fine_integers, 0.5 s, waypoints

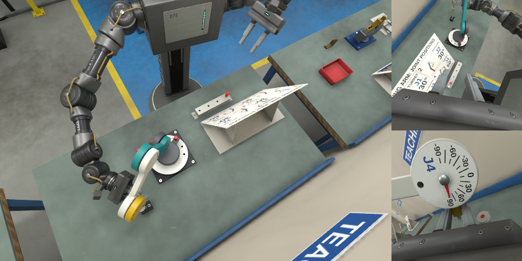R 775 -401 178, 76 65 0, 58 -67 -47, 22. L 429 113 424, 24 -54 -81, -91 -41 1, 40. Base. Camera 843 -278 965, -31 18 -93, 35 93 7
77452,-40146,17842,-17793,-2020,-14758,2172,42867,11268,42398,22709,-14655,7305,3965,0,0,0

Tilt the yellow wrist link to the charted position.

79079,-42124,17087,-18091,-5682,-17413,0,42912,11237,42413,22711,-14656,7299,3965,0,-1,-1
